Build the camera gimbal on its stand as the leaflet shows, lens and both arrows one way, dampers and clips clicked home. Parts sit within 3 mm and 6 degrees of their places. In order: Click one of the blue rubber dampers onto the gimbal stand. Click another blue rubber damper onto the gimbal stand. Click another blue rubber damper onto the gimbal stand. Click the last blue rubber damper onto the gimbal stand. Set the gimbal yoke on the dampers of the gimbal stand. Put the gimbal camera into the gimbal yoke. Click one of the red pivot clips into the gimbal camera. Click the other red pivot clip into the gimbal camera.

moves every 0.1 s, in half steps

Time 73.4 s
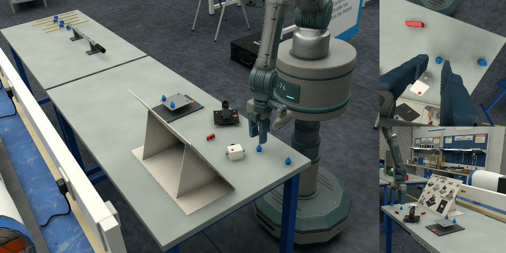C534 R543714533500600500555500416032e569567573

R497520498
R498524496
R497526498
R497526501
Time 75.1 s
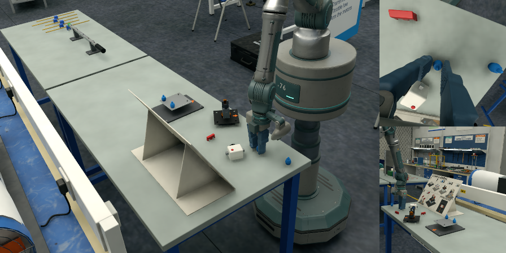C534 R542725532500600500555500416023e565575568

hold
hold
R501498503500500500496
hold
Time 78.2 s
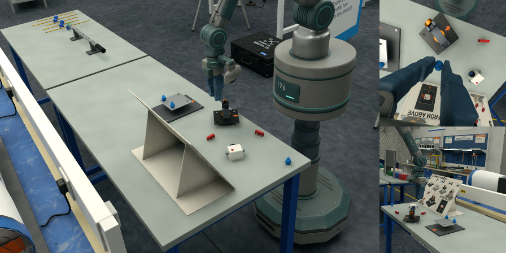C534 R505691580501600498555497416018e558552608

R439496582
R439496582
R439498582
R439496582
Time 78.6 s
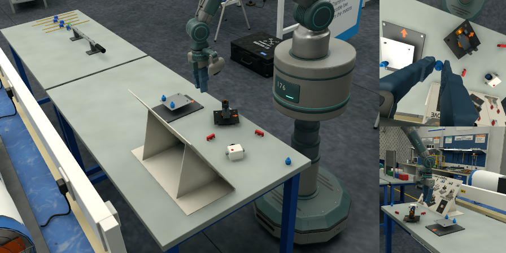C534 R491691598502600498555497416018e551554617

R440494580
R440494580
R440496580500500500500
R440500580
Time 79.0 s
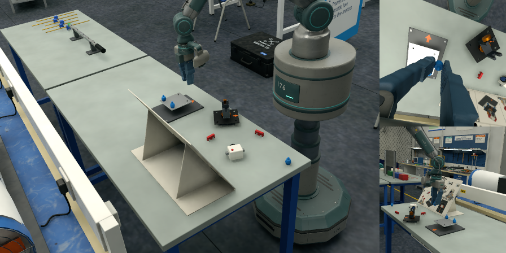C534 R478690616502600497555497416018e544558626

R441506578
R445522572
R453538563
R471550541
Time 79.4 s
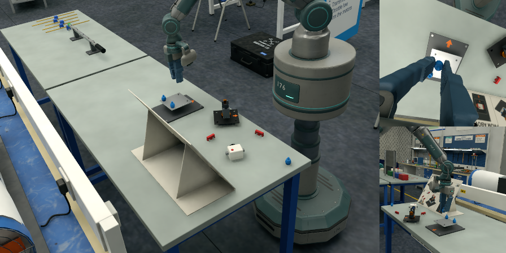C534 R466697631503600497555496416018e535566634

R485552519
R497540505
R502522501
R503508499
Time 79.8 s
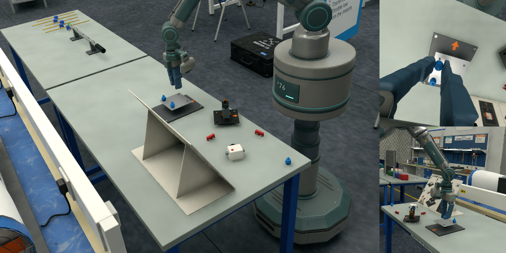C534 R465705632502600498555497416018e531571635

R503500499
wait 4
R504496498
R505496496
hold
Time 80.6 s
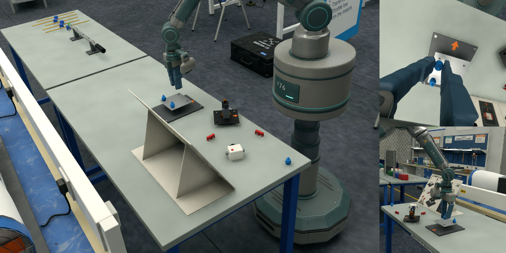C534 R465705632502600498555497416018e531571635

hold
hold
R503500499
R503504499
R503506499
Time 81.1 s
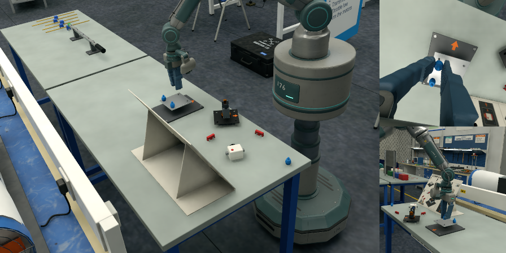C534 R465706632502600498555497416018e530572635

R503506499
R503506499
R503506499
R503508499
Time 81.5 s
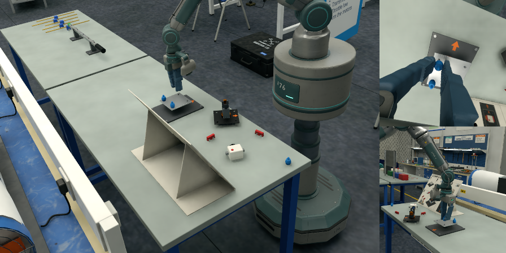C534 R465707632502600498555497416018e529573635

R503508499
R502506501
R502506501
R503506499
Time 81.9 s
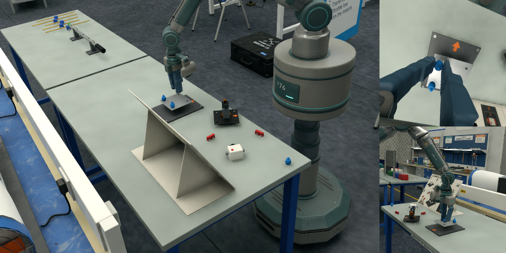C534 R465710632502600498555497416018e528574635

R503506499
R503506499
hold
R503500499
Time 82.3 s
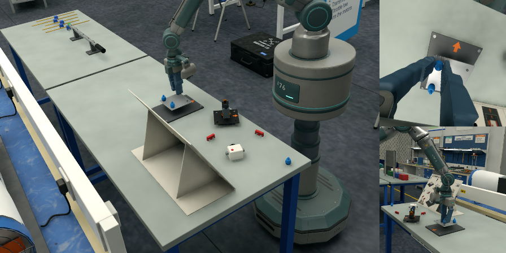C534 R465711632502600498555497416018e528575635

R503500499
R503502499
R503502499
R503502499
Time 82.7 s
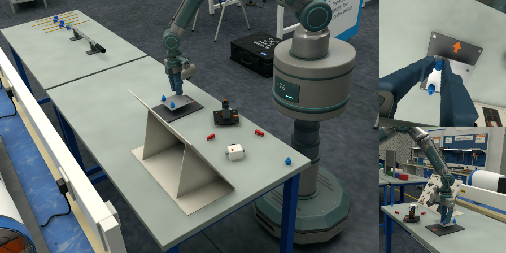C534 R465712632502600498555497416018e527576635

hold
R503500499
R503500499
R503502499
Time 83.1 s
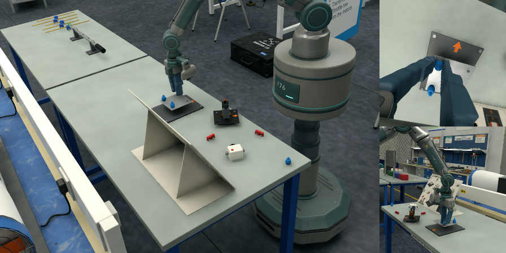C534 R465713632502600498555497416018e527576635

R503502499
R503502499
R504500501
hold
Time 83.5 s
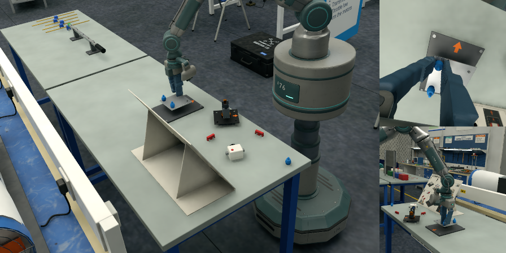C534 R465714632501600498555497416018e527577635

hold
R503500499
R503504499
R503508499
hold
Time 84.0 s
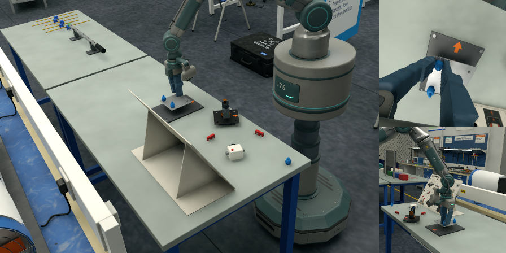C534 R465714632502600498555497416018e526577635

R504508501
hold
R504510501
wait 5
R503500499
R504502501
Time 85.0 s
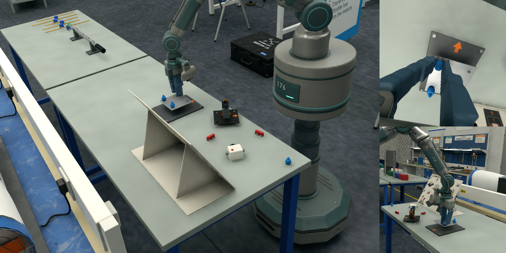C534 R465714632502600498555497416018e526577635

hold
R504498501
R504496501
R504494501
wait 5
R503496499
hold
hold
